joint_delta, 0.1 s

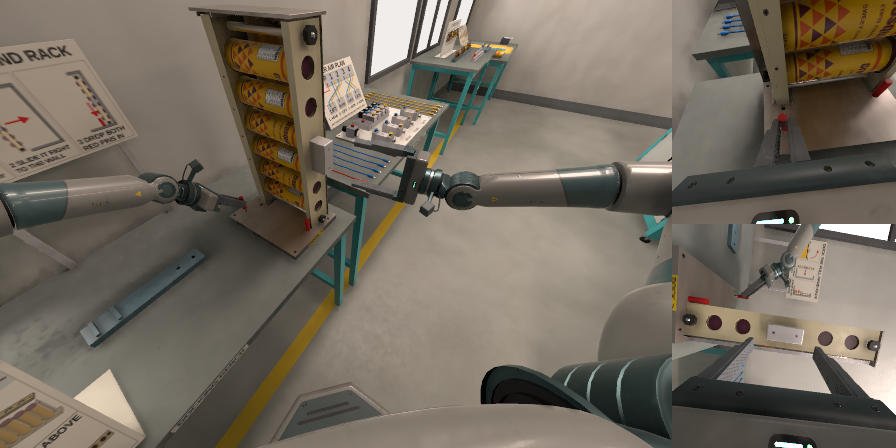R joints 96 68 -118 121 -96 -20 -94, 626 -180 296, 60 80 0, 0 0 100, 110. L joints 93 42 -118 85 -75 20 -13, 788 195 90, 49 -51 -71, -72 -69 1, 14. Torso joints 698. Base. Camera 134 -17 623, 66 -14 -73, -21 -98 0

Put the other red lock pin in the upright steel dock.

L497493504491504502497493 B500500500
